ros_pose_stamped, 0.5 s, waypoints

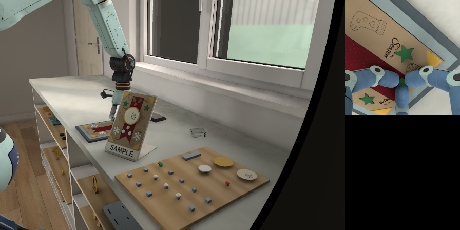R 451 167 10, 0 0 -100, 99 16 0, 9, tips 0 -14 133, 11 6 133, -10 5 132. Base. Camera 60 -740 373, 55 78 -31, 83 -56 4
pose: {position: {x: 0.4508, y: 0.1666, z: 0.0098}, orientation: {x: -0.649, y: -0.761, z: -0.001, w: 0.001}}
gripper: {position: 0.0089}
thumb: {thumb_x: 0.0000, thumb_y: -0.0137, thumb_z: 0.1325}
index: {index_x: 0.0110, index_y: 0.0058, index_z: 0.1325}
middle: {middle_x: -0.0100, middle_y: 0.0054, middle_z: 0.1325}
base: {forward: 0.0000, left: 0.0000, turn_left: 0.000}

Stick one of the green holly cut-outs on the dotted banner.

pose: {position: {x: 0.4506, y: 0.1663, z: 0.0102}, orientation: {x: -0.649, y: -0.761, z: -0.001, w: 0.001}}
gripper: {position: 0.0177}
thumb: {thumb_x: 0.0000, thumb_y: -0.0185, thumb_z: 0.1325}
index: {index_x: 0.0150, index_y: 0.0080, index_z: 0.1325}
middle: {middle_x: -0.0140, middle_y: 0.0075, middle_z: 0.1326}
base: {forward: 0.0000, left: 0.0001, turn_left: 0.000}
